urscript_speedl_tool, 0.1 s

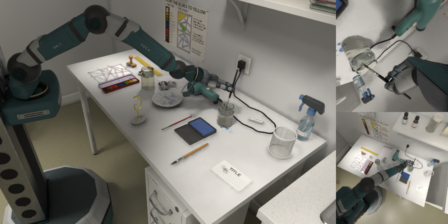R 266 558 955, 86 10 -50, 43 38 82, 3, tips 16 37 124, 25 54 126, 6 55 125. Base. Camera 717, 0 58 81, 100 -1 0

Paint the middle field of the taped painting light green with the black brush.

speedl(in_tool([-0.133, 0.007, -0.021, -0.12, -0.06, -0.01]), a=5)
rq_move(255)
set_thumb([0.000, 0.000, 0.000])
set_index([0.000, 0.000, 0.000])
set_middle([0.000, 0.000, 0.000])
set_base([0.000, 0.000, 0.00])
